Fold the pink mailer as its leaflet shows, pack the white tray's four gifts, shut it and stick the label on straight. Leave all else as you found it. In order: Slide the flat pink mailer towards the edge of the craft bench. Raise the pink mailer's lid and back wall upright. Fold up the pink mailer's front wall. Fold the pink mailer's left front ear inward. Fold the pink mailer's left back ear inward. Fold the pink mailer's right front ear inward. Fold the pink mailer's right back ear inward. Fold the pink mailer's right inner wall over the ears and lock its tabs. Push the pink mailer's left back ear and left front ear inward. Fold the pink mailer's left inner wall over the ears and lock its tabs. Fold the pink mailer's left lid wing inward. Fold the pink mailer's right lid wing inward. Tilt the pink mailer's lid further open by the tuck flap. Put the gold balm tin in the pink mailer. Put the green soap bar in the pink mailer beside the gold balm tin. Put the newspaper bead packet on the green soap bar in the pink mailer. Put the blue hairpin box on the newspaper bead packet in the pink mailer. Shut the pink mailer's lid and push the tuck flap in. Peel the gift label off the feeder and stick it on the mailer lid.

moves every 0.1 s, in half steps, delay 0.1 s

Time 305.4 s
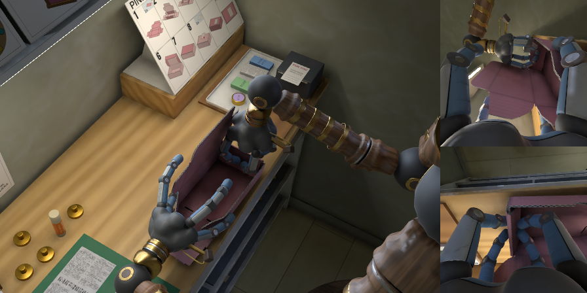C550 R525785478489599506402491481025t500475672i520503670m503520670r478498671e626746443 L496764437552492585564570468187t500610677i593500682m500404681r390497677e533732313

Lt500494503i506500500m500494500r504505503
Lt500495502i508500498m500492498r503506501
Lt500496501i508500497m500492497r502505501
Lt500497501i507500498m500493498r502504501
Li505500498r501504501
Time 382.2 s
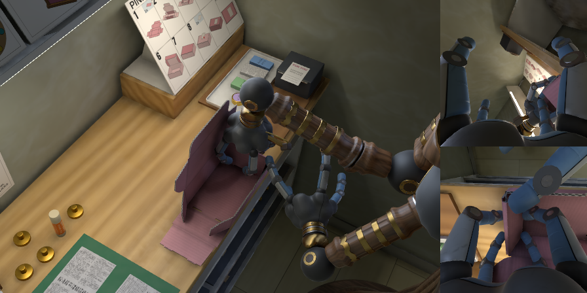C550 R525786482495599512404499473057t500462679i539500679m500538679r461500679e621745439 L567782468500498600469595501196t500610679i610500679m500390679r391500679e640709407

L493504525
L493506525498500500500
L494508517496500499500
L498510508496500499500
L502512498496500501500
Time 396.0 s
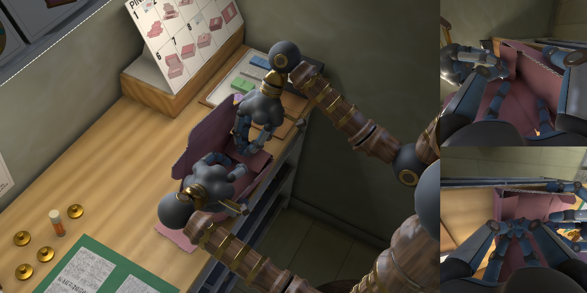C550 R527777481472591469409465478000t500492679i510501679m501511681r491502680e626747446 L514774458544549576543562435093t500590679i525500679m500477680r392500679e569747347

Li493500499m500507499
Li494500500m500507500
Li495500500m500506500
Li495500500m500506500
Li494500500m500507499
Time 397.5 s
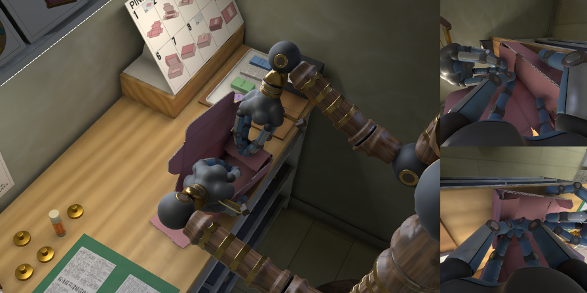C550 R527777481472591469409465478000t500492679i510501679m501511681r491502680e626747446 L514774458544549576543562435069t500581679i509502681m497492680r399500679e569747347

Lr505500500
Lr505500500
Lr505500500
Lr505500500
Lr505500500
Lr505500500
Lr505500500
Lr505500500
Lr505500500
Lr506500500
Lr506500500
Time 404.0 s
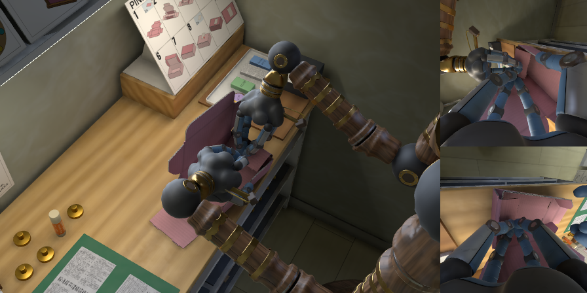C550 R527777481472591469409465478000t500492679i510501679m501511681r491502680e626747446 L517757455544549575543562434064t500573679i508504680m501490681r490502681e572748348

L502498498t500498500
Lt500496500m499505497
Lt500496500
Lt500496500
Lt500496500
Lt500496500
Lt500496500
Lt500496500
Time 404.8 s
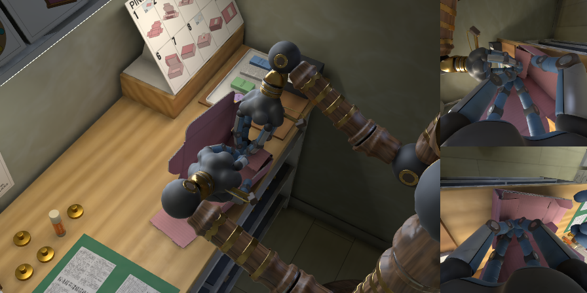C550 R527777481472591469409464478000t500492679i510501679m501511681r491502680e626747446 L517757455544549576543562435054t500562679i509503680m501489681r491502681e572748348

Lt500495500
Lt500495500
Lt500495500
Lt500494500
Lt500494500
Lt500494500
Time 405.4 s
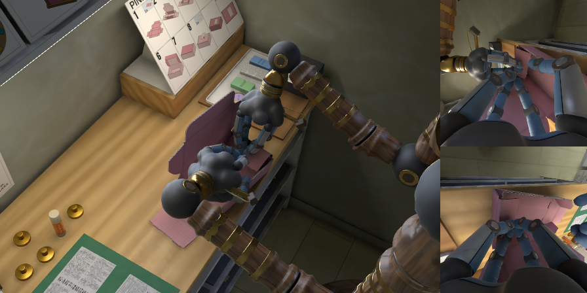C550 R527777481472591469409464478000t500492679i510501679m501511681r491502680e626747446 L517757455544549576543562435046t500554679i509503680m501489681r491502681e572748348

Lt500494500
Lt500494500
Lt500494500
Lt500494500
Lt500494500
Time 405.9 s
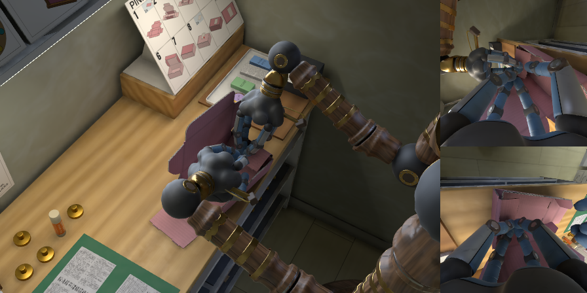C550 R527777481472591469409464478000t500492679i510501679m501511681r491502680e626747446 L517757455544549575543562435036t500545679i509503680m501489681r491502681e572748348

Lt500494500
Lt500494500
Lt500494500
Lt500494500
Lt500494500
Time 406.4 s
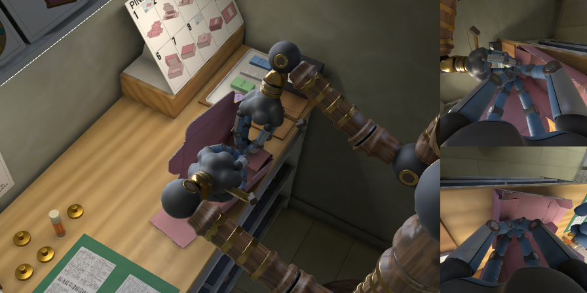C550 R527777481472591469409465478000t500492679i510501679m501511681r491502680e626747446 L517757455544549575543562435027t500535679i509503680m501489681r491502681e572748348

Lt500494500
Lt500494500
Lt500494500
Lt500494499
Lt500494499
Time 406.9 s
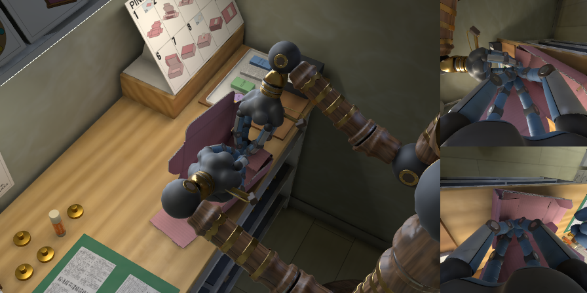C550 R527777481472591469409465478000t500492679i510501679m501511681r491502680e626747446 L517757455544549575543562435017t500525679i509503680m501489681r491502681e572748348

Lt500494500
hold
Lt500495500
Lt500494500
Lt500494499
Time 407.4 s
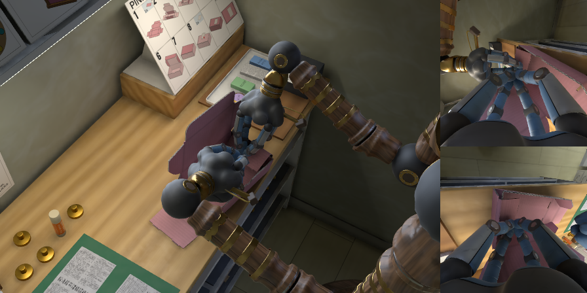C550 R527777481472591469409465478000t500492679i510501679m501511681r491502680e626747446 L517757455544549575543562435010t500518679i509503681m501489681r491502681e572748348

L500500498t500493499
L490500492505504497500t500493499
L479500485508506493500t500492499
L471502482509508494500t500492498i495499497m499508496r505500497
L471502482509508496500t500493495i490500494m499513493r510500494e447490470
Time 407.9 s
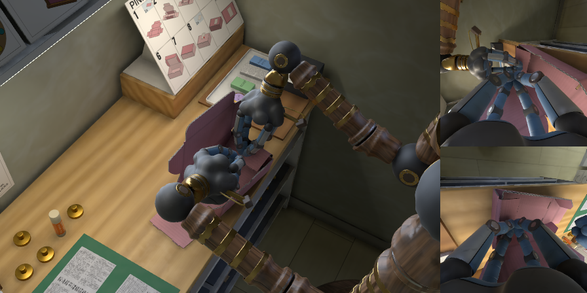C550 R527777481472591469409464478000t500492679i510501679m501511681r491502680e626747446 L515758453547546576543563435007t500513681i509500681m501487682r490500681e568747346

L471500482509508496500t500523506i522500506m499481505r478501506
L472502480509506494500t500572505i578500506m499426505r423501506
L475502482509508494500t500613484i616500488m500387487r384500488
L475502482509508494500t500593473i603500475m500398475r397500475
L474502480509506494500t500547478m500440474
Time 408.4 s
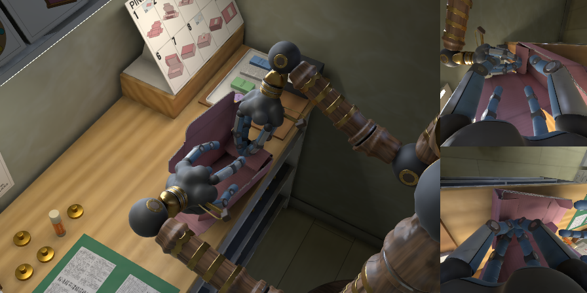C550 R527777481472591469409465478000t500492679i510501679m501511681r491502680e627746446 L507758448555536575542566438141t500584686i576500689m500424689r424500689e555745339

L476504481509506494500t500517488i526500484m500474484r474500484
L476504481509508496500t500511492m500489491r489500492
L474502478509508496500m500495496
L474502478509506494500m500498499
L474504478508502491500t500502497m500499499
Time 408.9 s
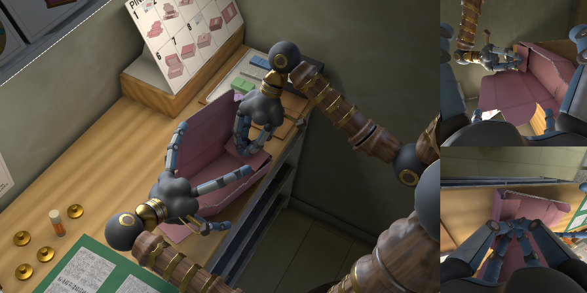C550 R527777481472591469409465478000t500492679i510501679m501511681r491502680e627746446 L499759443562526574541570441196t500635661i637500662m500363662r362500662e544741336

L474504480508500491500
L474504478508500491500
L474504476508500491500r501500500
L474506476508500491500
L472506478508500490500
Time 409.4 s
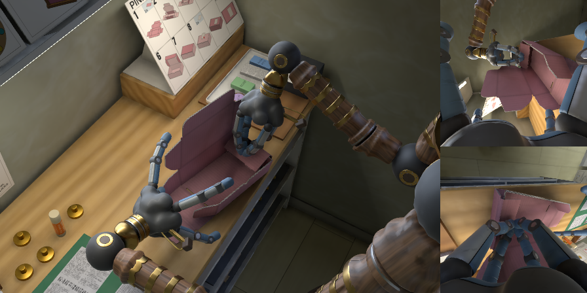C550 R527777481472591469409465478000t500492679i510501679m501511681r491502680e627746446 L491760437565514575546571447196t500637658i638500662m500363662r362500662e537738335

L472508478508500490500r498500499
L474508478508500491500
L476508481508498491500
L477506481508498491500
L481508484508500491500
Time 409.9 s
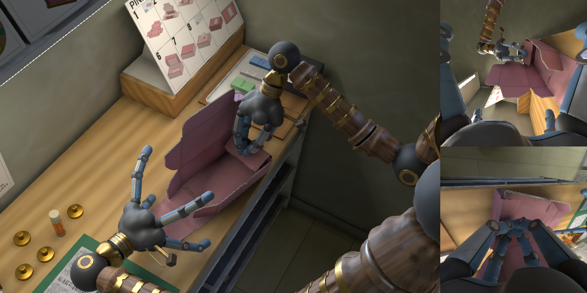C550 R526777481472591469409465478000t500492679i510501679m501511681r491502680e627746446 L483762431565501576553570453196t500637658i638500662m500363662r362500661e529734335

L480512488510500492500
L483514492510500492500
L491508496
L500500500
hold
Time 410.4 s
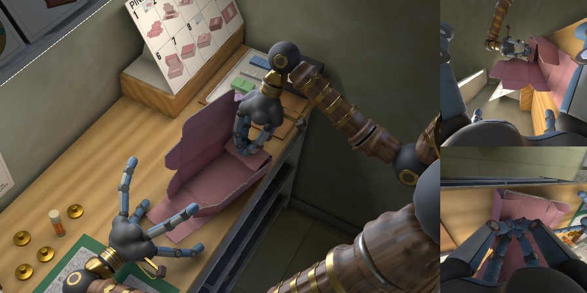C550 R526777481472591469409465478000t500492679i510501679m501511681r491502680e627746446 L478765427565490576559570459196t500637658i638500662m500363662r361500661e521729339

hold
hold
L502498500
L503496513500504500500
L509490535500508502500e469480522
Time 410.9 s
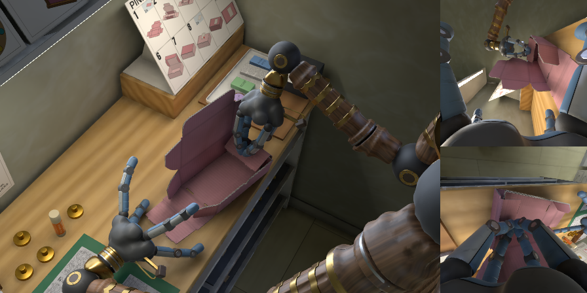C550 R527777481472591469409465478000t500492679i510501679m501511681r491502680e627746446 L478765428565491575559570458196t500637658i638500662m500363662r361500661e521729339

L516486548500510502500e474482525
L525488546500508502500
L532492542500504502500
L537496537
L540496535
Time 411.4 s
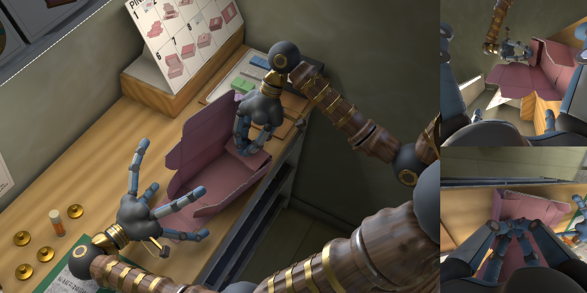C550 R526777481472591469409465478000t500492679i510501679m501511681r491502680e627747446 L483763439570492571554570454196t500637658i638500662m500363662r361500661e518728344

L540498535
L541498537
L542500542
L532500531t500495505i494500503m500506503r506500503
L514502513
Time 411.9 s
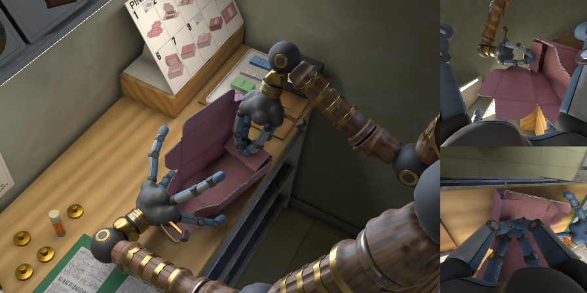C550 R527777481472591469409465478000t500492679i510501679m501511681r491502680e627747446 L494763450570492571554570454196t500637659i637500662m500364662r362500661e526733346

L500504498t500490508i490500505m500511506r511500506
L495504493t500490508i488500507m500511507r512500508
L495500493t500490508i489500508m500511508r512500508
L499498494t500491507i489500508m500506505r507500505
L501500494t500491506i489500507m500507505r509500505
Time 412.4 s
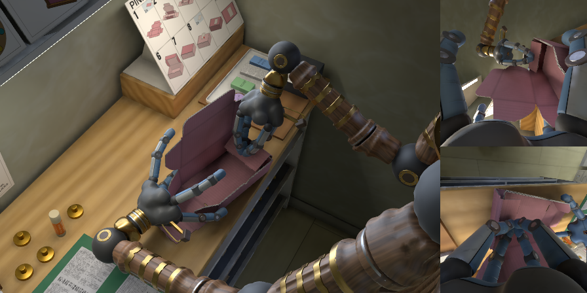C550 R526777481472591469409465478000t500492679i510501679m501511681r491502680e627747446 L493764449570492571555570454196t500623671i622500671m500378672r377500671e526733346

L501502496t500491506i494500504m500506504r506500504
L500504498t500499500i494500503m500507503r501500500
L500504498t500505496i495500503m500507503
Lm500506503
Li497500502m500503502
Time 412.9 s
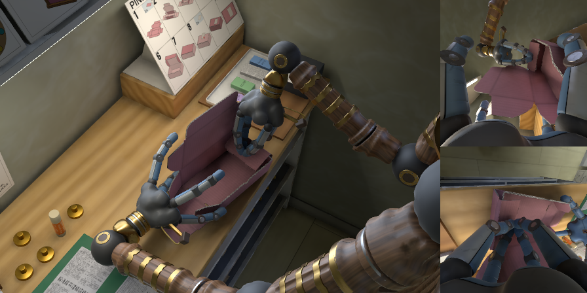C550 R527777481472591469409465478000t500492679i510501679m501511681r491502680e627747446 L493765449570492571555570454196t500619673i612500678m500388677r381500673e526733347

Lt500498501i499500500m500498499r499500499
Lt500488506i484500505m500512504r513500506
Lt500479509i469500507m500528507r528500510
Lt500473508i458500505m500540507r540500510
Li468500502m500532504r534502507
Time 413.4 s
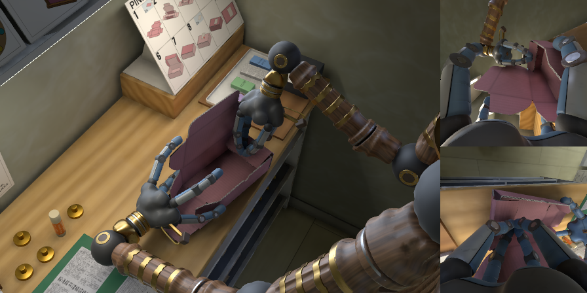C550 R527777481472591469409464478000t500492679i510501679m501511681r491502680e627747446 L493765449570492571555570454181t500607678i589500685m500407683r392498678e526733347

Lt500484504i484500498m500518500r524504506
Lt500493501i499500496m500502497r508501502
Li500500495m500500495r505500498
Lt500494497i504500496m500496495r501500496
L504498501t500514499i533500501m500471500r481500499
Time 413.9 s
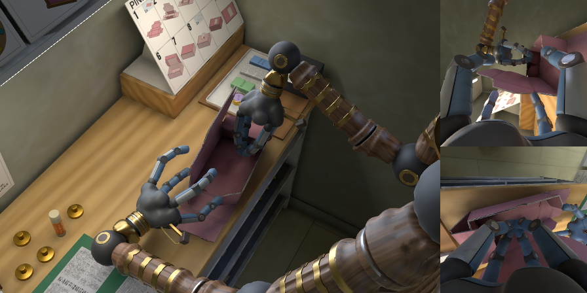C550 R527777481472591469409465478000t500492679i510501679m501511681r491502680e627747446 L493765449570492571555570454138t500587682i566500681m500430682r422500683e526733346

Lt500518499i535500502m500468501r476500500
Lt500517499i528500499m500474499r480500499
L504498501t500498497i503500495m500498496r499500496
Lt500499498i502500497m500498497r499500497
Lt500505499i508500498m500493498r493500498
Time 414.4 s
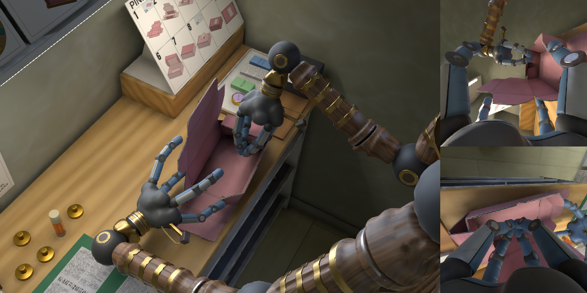C550 R527777481472591469409465478000t500492679i510501679m501511681r491502680e627747446 L493765449570492571555570454178t500600680i597500680m500402681r402500681e526733347

Lt500509500i512500499m500488499r488500499
Lr492500499
Lt500502500
hold
hold
hold
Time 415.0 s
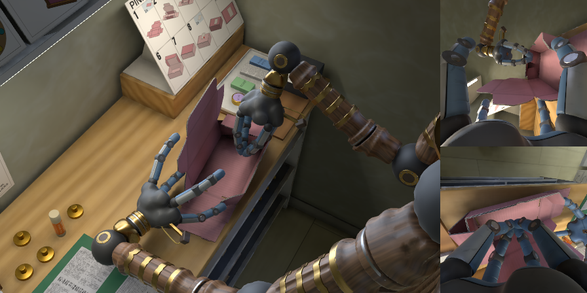C550 R527777481472591469409465478000t500492679i510501679m501511681r491502680e627747446 L493765449570492571555570454196t500609679i609500679m500390679r391500679e526733347

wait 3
R500500498 L504498499t500501500r499500500
R490508492506496501500 L509494498t500506496i506500497m500494497r494500497
R480518488512490502500 L515490495t500512493i512500493m500489493r488500493e504502491
R479524485512488502500 L518490494t500517490i516500490m500484490r484500490e506504489
R479524485512490502500 L515490495t500518488i518500488m500482488r482500488e511508494
R482526488514492501500 L519492498t500517487i519500489m500481489r482500489e515512495
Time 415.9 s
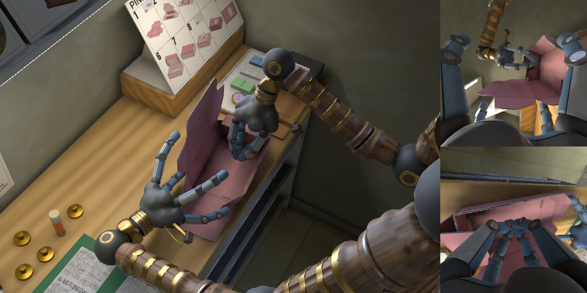C550 R523781479473592473411465471000t500492679i510501679m501511681r491502680e626746445 L496764448570492571554570454196t500621672i620500673m500381673r380500673e528734344

R484528488514494501500 L521492498502498500500t500511490i513500492m500487492e520512494
R486530491512498501500 L518494500502496500500r493500496
R489530496512502501500 L516498501500494500500t500500498
R494524499508502500500 L515500505500488500500
R498514498 L514502509500482500500
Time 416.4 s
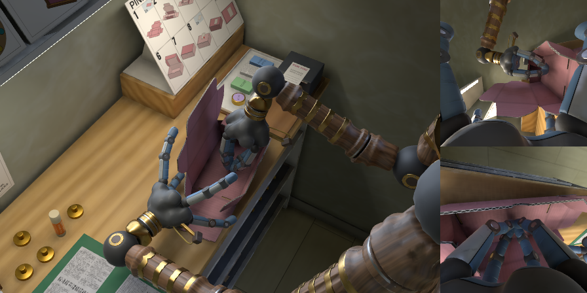C550 R518789477474595483412469463000t500492679i510501679m501511681r491502680e627747445 L500762448568492573556571456196t500638659i637500662m500362662r363500662e536738342

R500512500 L514502511500480500500
L514502511500480500500
L514502513500480500500
L514502513500480500500
L516502514500482498500
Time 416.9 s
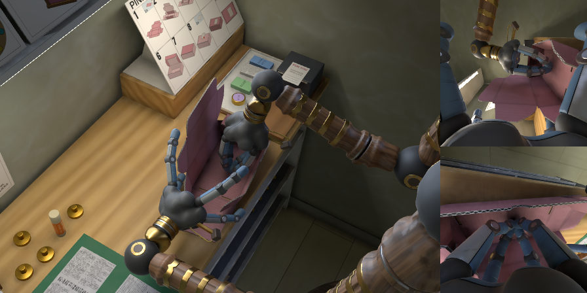C550 R517790477474595485412470463000t500493679i510501679m501511681r491502680e627747444 L503763451553492584562571467196t500637658i637500662m500362662r362500662e553744342

L513498515500482498500
L511496515500484500500
L510498512500488500500
hold
L502498500502498500500
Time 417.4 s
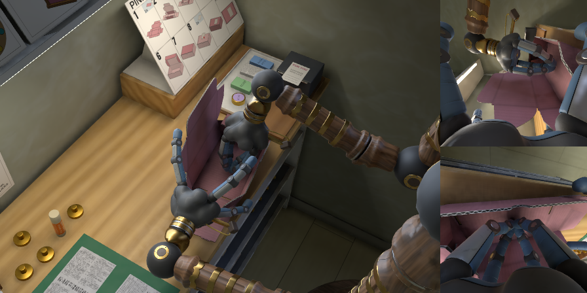C550 R517790477474595485412470463000t500493679i510501679m501511681r491502680e627747444 L505763455540492591567570477196t500637658i637500662m500362662r362500662e569747346

hold
L502500500500500500500
Lt500497503i497500502m500503502r503500502
L500500500t500498501
L500500498t500493504i488500507m500511507r512500507
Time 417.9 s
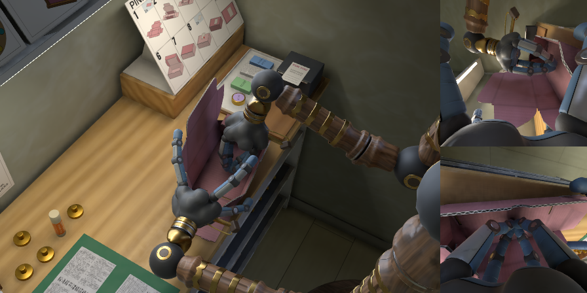C550 R517790477474595485412470463000t500493679i510501679m501511681r491502680e627747444 L506763455539491592567570478196t500635660i636500663m500363662r364500663e569748346

L501502496t500497504i495500502m500505502r505500502
Lt500498503i496500501m500504501r504500501
L500500498t500500502i499500500m500502500r502500500
Lt500496504i496500503m500503502r504500503
Lt500495504i495500504m500505504r505500504
